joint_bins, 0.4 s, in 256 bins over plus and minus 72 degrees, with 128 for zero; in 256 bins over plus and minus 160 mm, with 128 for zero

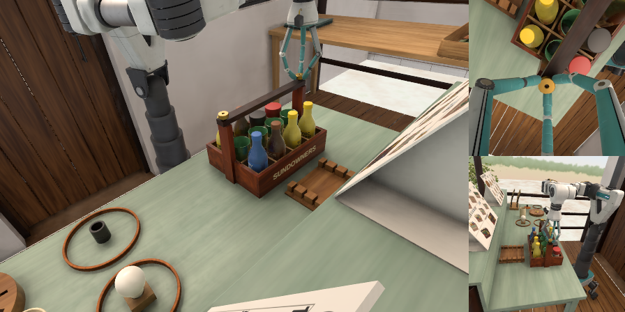R joints 92 12 -83 93 91 -98 -80, 565 80 233, 0 -1 -100, -95 32 0, 21, tips 0 -16 198, 14 8 200, -15 10 199. Torso joints 401. Base. Camera 820 -732 566, -44 67 -60, 87 48 -9

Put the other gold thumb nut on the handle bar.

130 128 127 127 130 128 212 8 128 128 128 128 128 128 128 128 128 123 128 128 128
